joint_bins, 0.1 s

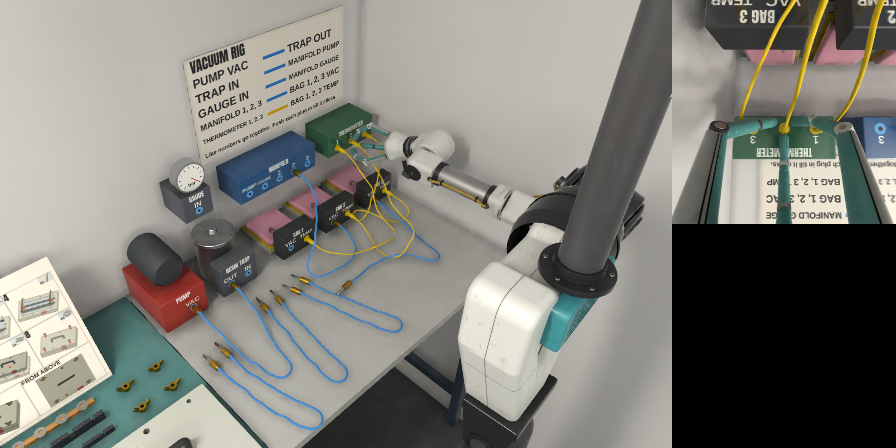R joints 19 43 -13 79 32 -24 -46, 772 -556 191, 93 -6 -38, 24 85 46, 24, tips 0 -19 199, 16 9 200, -15 9 200. Torso joints 532. Base. Camera -149 555 1101, 51 -57 -64, -74 -67 0

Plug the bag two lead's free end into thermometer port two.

127 128 129 129 127 127 129 24 128 131 127 124 126 127 131 126 127 128 128 128 128
